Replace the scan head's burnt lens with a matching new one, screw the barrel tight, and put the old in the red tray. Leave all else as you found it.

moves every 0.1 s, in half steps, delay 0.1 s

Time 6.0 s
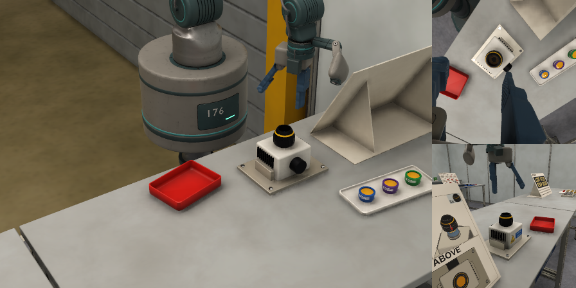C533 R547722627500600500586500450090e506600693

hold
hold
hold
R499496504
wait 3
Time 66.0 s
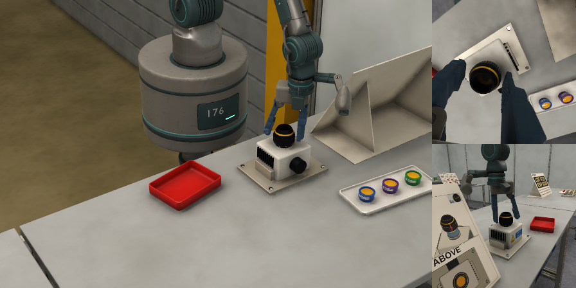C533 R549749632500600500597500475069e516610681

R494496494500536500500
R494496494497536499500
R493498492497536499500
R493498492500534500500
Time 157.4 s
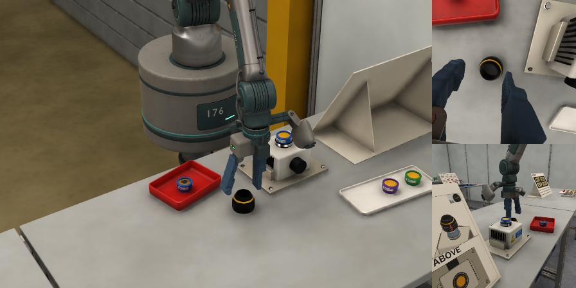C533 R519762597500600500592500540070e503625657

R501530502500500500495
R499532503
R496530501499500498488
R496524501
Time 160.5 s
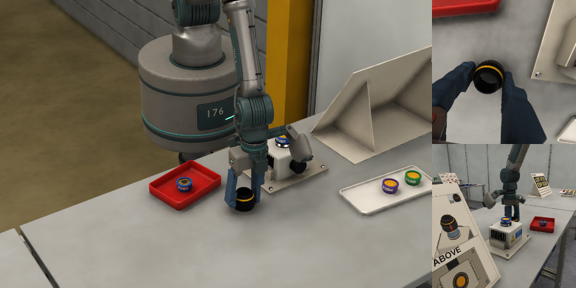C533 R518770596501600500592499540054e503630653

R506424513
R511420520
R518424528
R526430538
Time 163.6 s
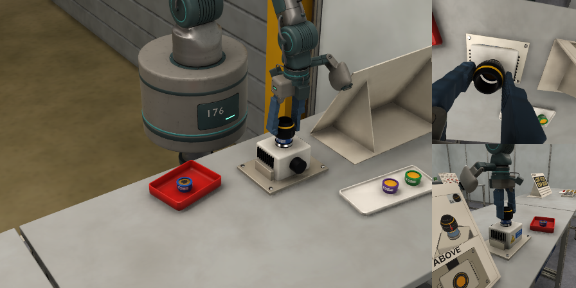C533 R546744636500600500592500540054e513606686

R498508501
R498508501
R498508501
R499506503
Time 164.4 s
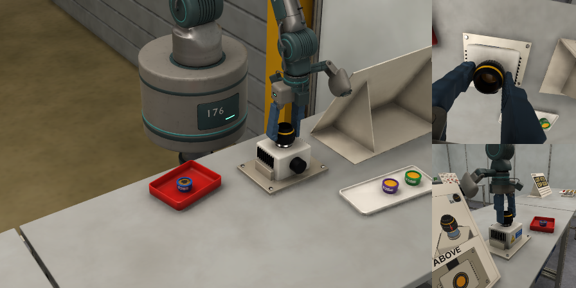C533 R547749636500600500592500540054e514607684

hold
R498500501
hold
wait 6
R500502500500508500500
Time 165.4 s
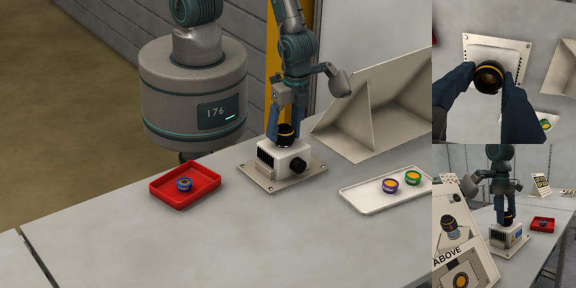C533 R546749636500600500592500540054e515608683

R501502497500518500500
R502502495500526500500
R502504495500532500500
R502504493500534500500
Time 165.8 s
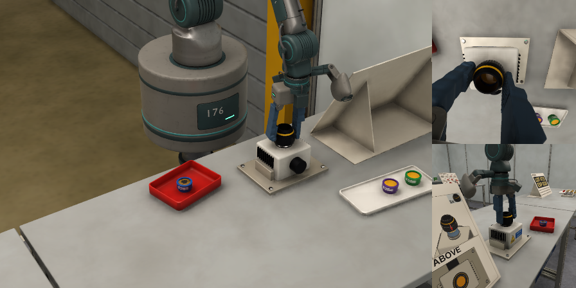C533 R547749635500600500597500523054e515608682

R502504493500536500500
R501504491500536500500
R499504492500536500500
R499504492500536500500
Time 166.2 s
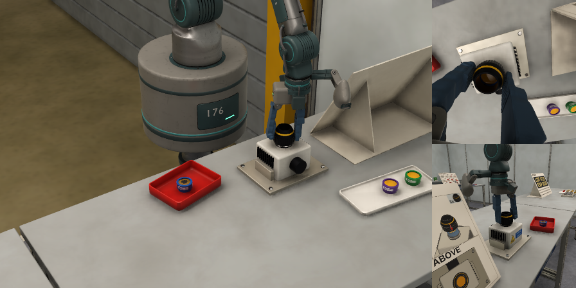C533 R547749634500600500600500499054e515609682

R499504492500536500500
R499504492500536500500
R497504492500536500500
R497504491500536500500
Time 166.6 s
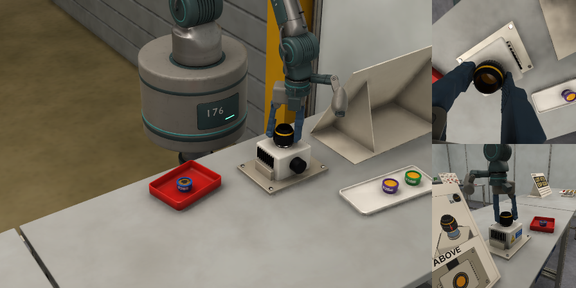C533 R547749632500600500596500472054e515609681

R497504491500536500500
R496504493500536500500
R496504493500536500500
R496504493500536500500
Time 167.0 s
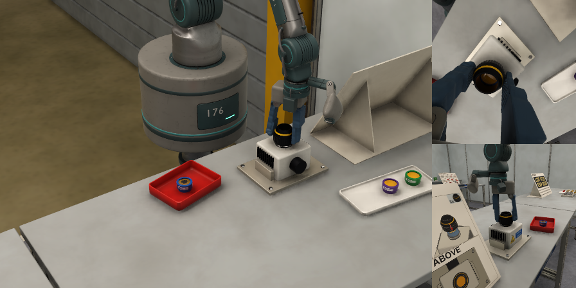C533 R546749630500600500585500447054e515610680

R494504494500536500500
R494506494500536500500
R494506494500536500500
R492506494500536500500
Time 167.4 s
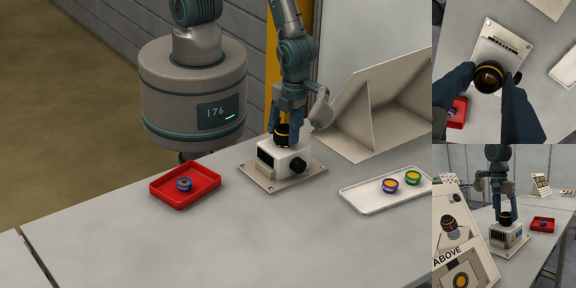C533 R545749629500600500567500426054e514610679

R492504494500536500500
R492504494500536500500
R492504494500536500500
R490504497500536500500
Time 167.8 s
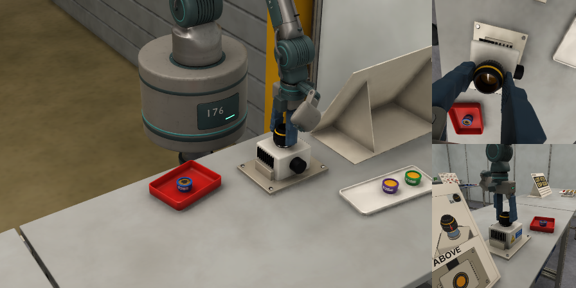C533 R543749627500600500545500410054e513610678

R490504497500536500500
R490504497500536500500
R489504498500536500500
R489504498500536500500
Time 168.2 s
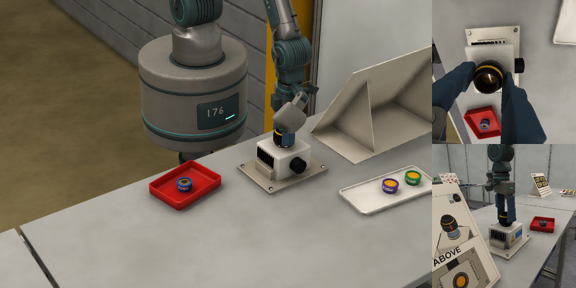C533 R542749627500600500519500402054e513610678

R489504499500536500500
R487504500500536500500
R487504500500536500500
R487504500500536500500
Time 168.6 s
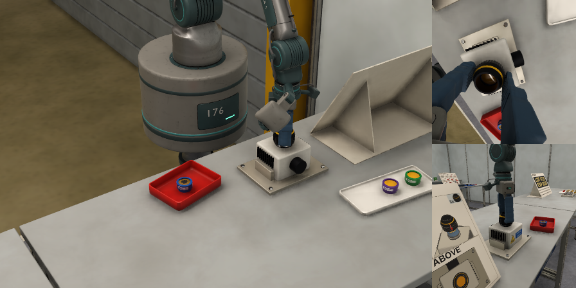C533 R540749627500600500491500400054e512610678

R488506502500536500500
R488506502500536500500
R489506504500536500500
R489506504500536500500
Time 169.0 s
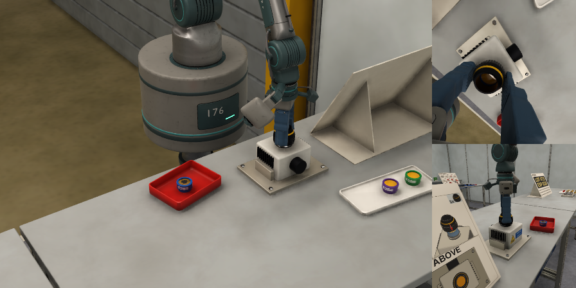C533 R538749627500600500461500408054e510609678

R489506504500536500500
R489506506500536500500
R489506506500536500500
R489506506500536500500
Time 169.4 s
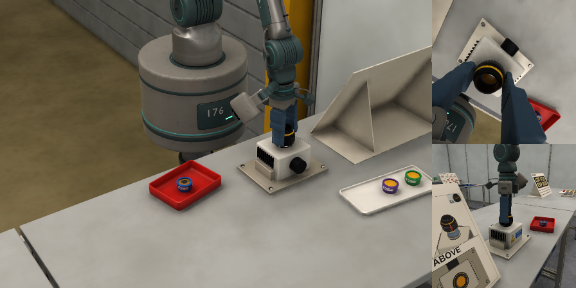C533 R536749628500600500441500419054e510609679

R489506506500534500500
R489506506500528500500
R491506505500520500500
R493506504500512500500
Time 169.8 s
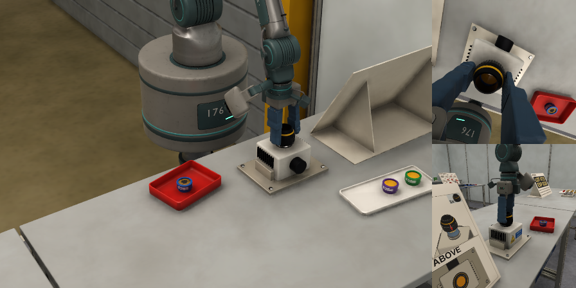C533 R535749629500600500423500436054e509608679

R494506502
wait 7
R494504502
R494502502500500500514
hold
hold
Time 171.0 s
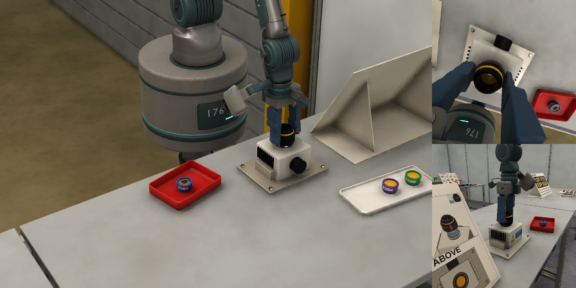C533 R535749629500600500422500438054e509608679

R496502501
R498498501500498500500
R500498500500492500500
R501498496500484500500
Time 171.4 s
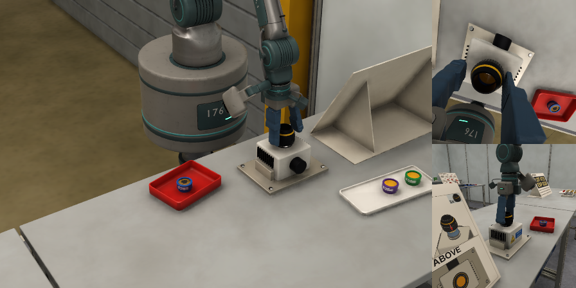C533 R534750629500600500422500437068e509608679

R502498495500474500500
R502498495500468500500
R504498494500466500500
R507498496500464500500
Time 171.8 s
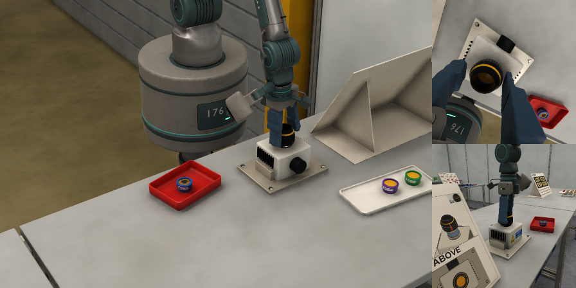C533 R535750628500600500437500422068e509609678

R507498496499464498500
R507498496497464499500
R507498496498466501500
R509496497500466500500
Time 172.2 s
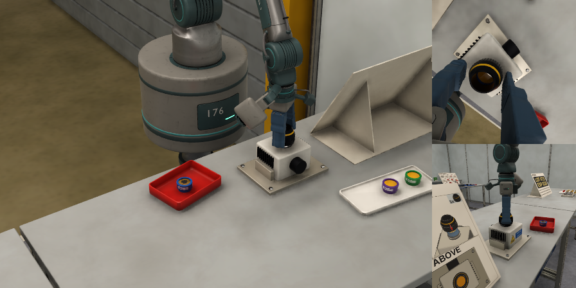C533 R537750626500600500461500408068e510610678

R509496497500464500500
R508498499500464500500
R509500501500466500500
R509498501499466498500
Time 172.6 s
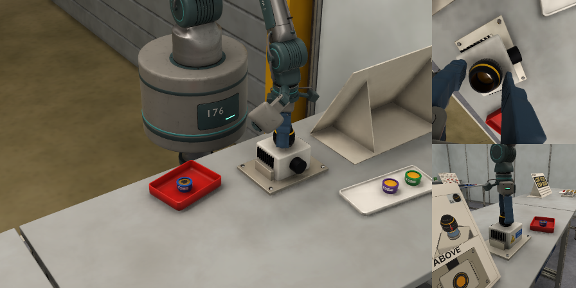C533 R539750625499600500487500401068e511610677

R509498501499464498500
R510496503500464500500
R510498503500466500500
R510498503500466500500
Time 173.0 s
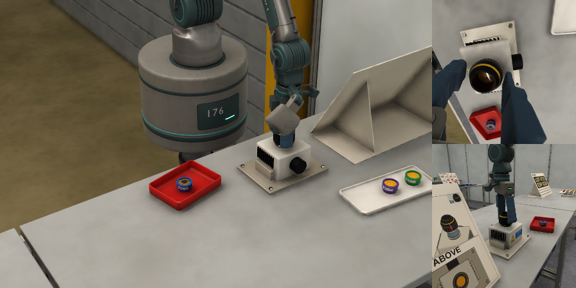C533 R541750626500600500518500402068e512611677

R508498506500464500500
R508498506500464500500
R508498506499466498500
R508498506499466498500
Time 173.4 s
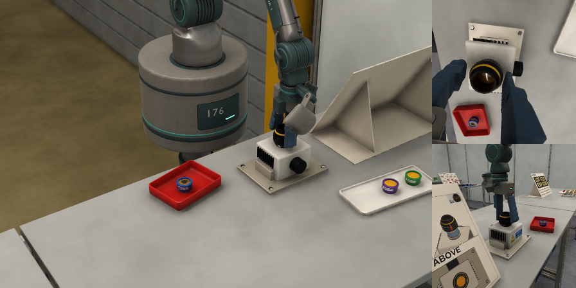C533 R543750626500600500541500409068e513611677

R508496506500464500500
R509496508500464500500
R507498508500466500500
R505498509500466500500
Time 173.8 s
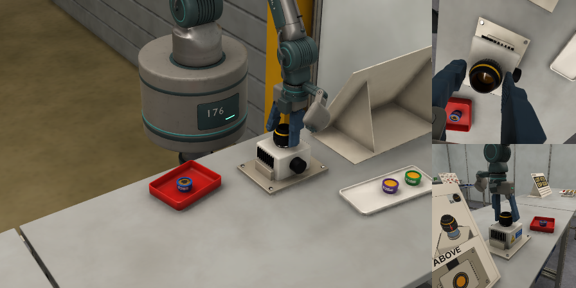C533 R545750627500600500564500423068e514611678

R505498509500464500500
R506498511500464500500
R506498511500466500500
R505498509500466500500
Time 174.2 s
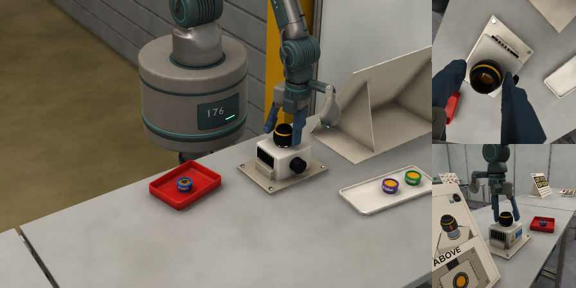C533 R547750629499600500582500443068e515611679

R503498509499464498500
R504498511501464497500
R502498512502466499500
R501498510500466500500
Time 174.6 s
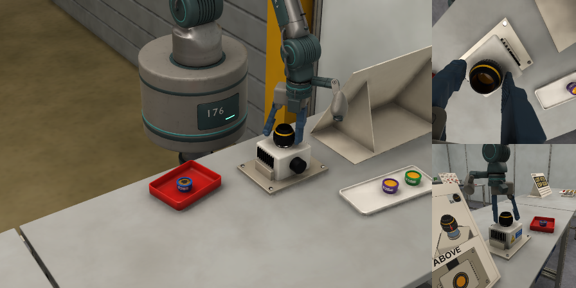C533 R548750631500600500595500468068e516610680

R501498510500464500500
R500498513500464500500
R500498513500466500500
R499496511500466500500
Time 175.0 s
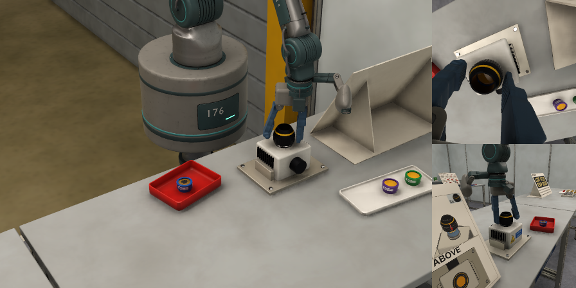C533 R548750633500600500600500495068e516610681

R498496511500464500500
R498498511500464500500
R496498512500464500500
R493498511500466500497
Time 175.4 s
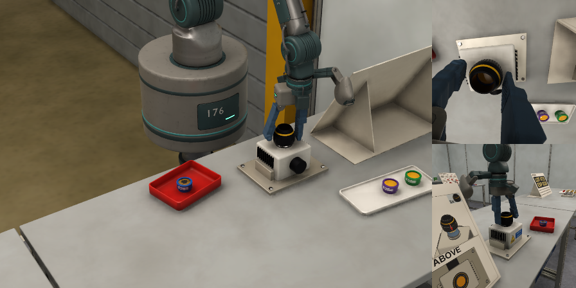C533 R548750635500600500598500522068e516609682

R492498509502474499500
R494498506502482499491
R494498502500490500500
R494498500
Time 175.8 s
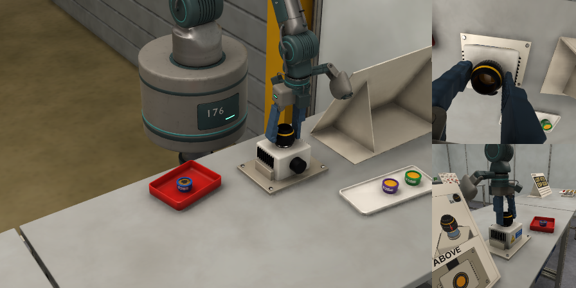C533 R547750637500600500592500540059e515608683

hold
hold
R498498501500500500460
R498498501500500500460
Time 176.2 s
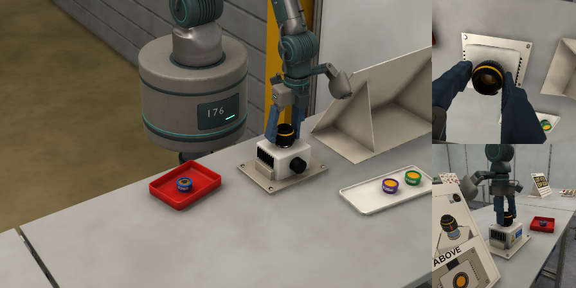C533 R547750636500600500592500540056e515608683

R498498501500500500490
R499498503500500500490
R499498503500500500490
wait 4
R500498500500508500500
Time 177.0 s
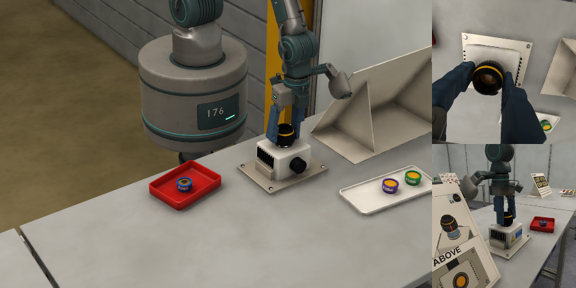C533 R547750636500600500592500540055e515608683

R499498498500516500500
R501498496500526500500
R500498494500532500500
R500498494500536500500
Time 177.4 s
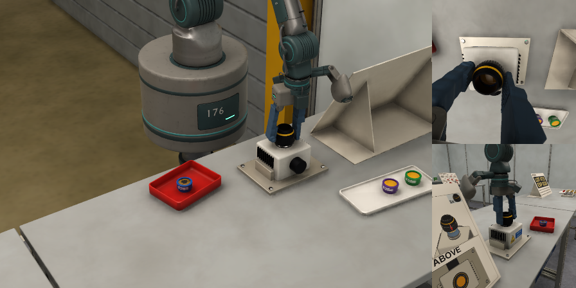C533 R547750635500600500597500526055e515609682

R499498492500536500500
R499498492500536500500
R497498492500536500500
R497498492500536500500
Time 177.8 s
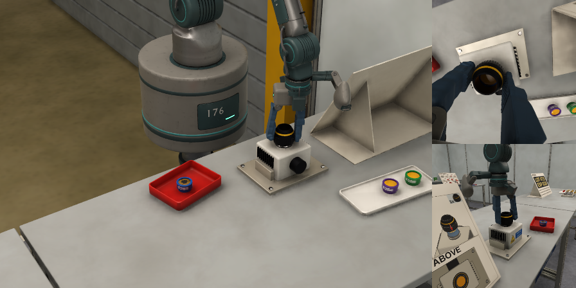C533 R547750634500600500600500498055e515609681

R497498492500534500500
R496498493500534500500
R496498493500536500500
R496498493500536500500
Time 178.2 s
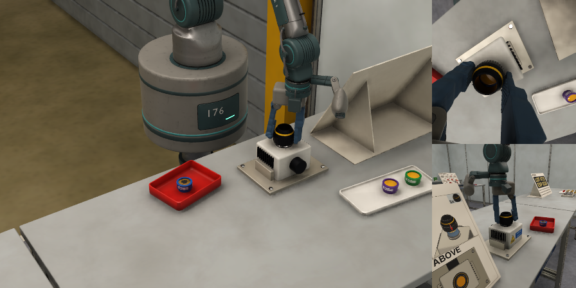C533 R547750632500600500596500472055e515610680

R494498494500534500500
R494498494500534500500
R494498494500534500500
R492498494500536500500
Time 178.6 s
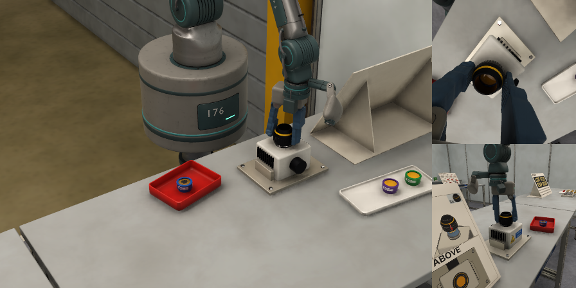C533 R546750630500600500585500447055e515610679

R491498492500536500500
R492498494498534501500
R490498495498534501500
R490498495500534500500
